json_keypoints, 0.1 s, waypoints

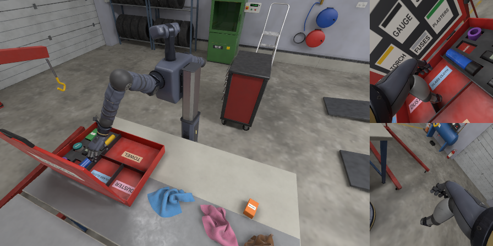R 365 -281 183, 0 0 -100, 92 39 0, 79, tips 15 -1 124, 21 94 126, 4 94 125, -13 95 122, -27 93 108. L 181 632 153, 0 0 -100, -18 -98 0, 78, tips 15 0 125, 21 -93 126, 4 -93 125, -13 -94 122, -28 -94 107. Base. Camera -561 967 982, 34 -66 -67, -89 -46 1
{"right": {"points": [365.0, -280.9, 302.8, 318.9, -300.1, 182.9, 410.5, -261.5, 182.7], "thumb": [14.9, -0.6, 124.5], "index": [21.2, 93.6, 125.7], "middle": [3.7, 94.1, 125.3], "ring": [-12.7, 94.6, 121.6], "little": [-27.4, 93.4, 107.6]}, "left": {"points": [181.3, 632.1, 273.2, 172.4, 584.2, 153.1, 189.8, 680.5, 153.3], "thumb": [14.8, -0.1, 124.6], "index": [21.2, -92.8, 125.8], "middle": [3.9, -93.1, 125.4], "ring": [-12.5, -93.5, 121.7], "little": [-27.5, -94.5, 107.3]}, "base": [0.0, 0.0, 0.000]}

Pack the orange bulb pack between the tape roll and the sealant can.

{"right": {"points": [365.5, -279.4, 302.6, 319.7, -299.1, 182.7, 410.9, -259.2, 182.6], "thumb": [15.0, 0.5, 124.5], "index": [21.1, 93.8, 125.7], "middle": [3.8, 93.8, 125.3], "ring": [-12.6, 94.8, 121.6], "little": [-27.9, 95.8, 106.5]}, "left": {"points": [179.8, 632.9, 273.0, 171.2, 585.2, 152.9, 188.3, 680.9, 153.1], "thumb": [14.9, -0.7, 124.6], "index": [21.1, -93.1, 125.8], "middle": [3.9, -93.3, 125.4], "ring": [-12.5, -93.7, 121.7], "little": [-28.0, -94.4, 107.4]}, "base": [0.0, 0.0, 0.101]}
